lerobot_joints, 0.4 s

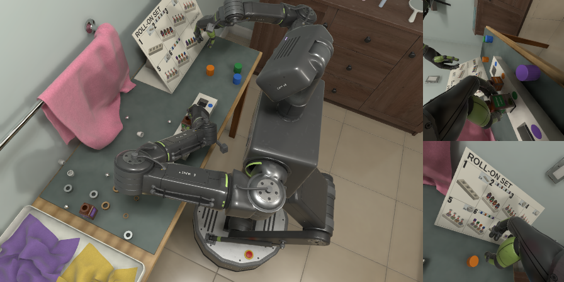R joints 131 103 -116 134 -117 85 -125, 351 -426 983, 0 1 -100, 91 -42 -1, 33, tips 15 23 124, 23 71 125, 6 71 125, -10 41 66, -21 39 60. L joints 95 9 -119 130 16 -55 41, 322 -106 872, 63 -10 -77, 17 99 0, 31, tips 13 -23 124, 24 -69 125, 5 -69 125, -10 -43 56, -22 -42 51. Torso joints 381. Base. Camera 141 491 1836, 7 -49 -87, -97 -25 6
{"right_j1.pos": 131.0, "right_j2.pos": 103.2, "right_j3.pos": -115.9, "right_j4.pos": 133.9, "right_j5.pos": -117.0, "right_j6.pos": 85.5, "right_j7.pos": -124.9, "right_grip.pos": 34, "right_thumb_x.pos": 15.1, "right_thumb_y.pos": 22.9, "right_thumb_z.pos": 124.4, "right_index_x.pos": 23.4, "right_index_y.pos": 70.7, "right_index_z.pos": 125.1, "right_middle_x.pos": 6.3, "right_middle_y.pos": 70.8, "right_middle_z.pos": 125.0, "right_ring_x.pos": -9.7, "right_ring_y.pos": 40.6, "right_ring_z.pos": 65.7, "right_little_x.pos": -21.3, "right_little_y.pos": 39.2, "right_little_z.pos": 59.6, "left_j1.pos": 95.5, "left_j2.pos": 8.7, "left_j3.pos": -118.6, "left_j4.pos": 129.9, "left_j5.pos": 16.2, "left_j6.pos": -54.8, "left_j7.pos": 41.3, "left_grip.pos": 33, "left_thumb_x.pos": 13.3, "left_thumb_y.pos": -22.7, "left_thumb_z.pos": 124.2, "left_index_x.pos": 23.5, "left_index_y.pos": -68.9, "left_index_z.pos": 125.3, "left_middle_x.pos": 5.3, "left_middle_y.pos": -69.2, "left_middle_z.pos": 124.8, "left_ring_x.pos": -10.2, "left_ring_y.pos": -42.9, "left_ring_z.pos": 55.7, "left_little_x.pos": -21.8, "left_little_y.pos": -41.7, "left_little_z.pos": 51.3, "t1.pos": 380.8, "forward.pos": 0.0, "left.pos": 0.0, "turn_left.pos": 0.0}

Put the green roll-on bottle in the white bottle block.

{"right_j1.pos": 130.8, "right_j2.pos": 103.3, "right_j3.pos": -116.3, "right_j4.pos": 134.0, "right_j5.pos": -117.4, "right_j6.pos": 85.1, "right_j7.pos": -124.8, "right_grip.pos": 34, "right_thumb_x.pos": 15.2, "right_thumb_y.pos": 22.7, "right_thumb_z.pos": 124.4, "right_index_x.pos": 23.6, "right_index_y.pos": 70.4, "right_index_z.pos": 125.0, "right_middle_x.pos": 6.3, "right_middle_y.pos": 71.1, "right_middle_z.pos": 125.8, "right_ring_x.pos": -9.7, "right_ring_y.pos": 40.6, "right_ring_z.pos": 65.5, "right_little_x.pos": -21.1, "right_little_y.pos": 38.6, "right_little_z.pos": 59.3, "left_j1.pos": 93.1, "left_j2.pos": 10.3, "left_j3.pos": -117.0, "left_j4.pos": 129.9, "left_j5.pos": 16.7, "left_j6.pos": -55.3, "left_j7.pos": 38.0, "left_grip.pos": 18, "left_thumb_x.pos": 18.7, "left_thumb_y.pos": -64.8, "left_thumb_z.pos": 106.3, "left_index_x.pos": 21.1, "left_index_y.pos": -46.6, "left_index_z.pos": 118.1, "left_middle_x.pos": 5.1, "left_middle_y.pos": -48.7, "left_middle_z.pos": 115.9, "left_ring_x.pos": -10.4, "left_ring_y.pos": -43.2, "left_ring_z.pos": 55.3, "left_little_x.pos": -21.2, "left_little_y.pos": -40.8, "left_little_z.pos": 52.1, "t1.pos": 383.2, "forward.pos": 0.0, "left.pos": 0.0, "turn_left.pos": 0.0}
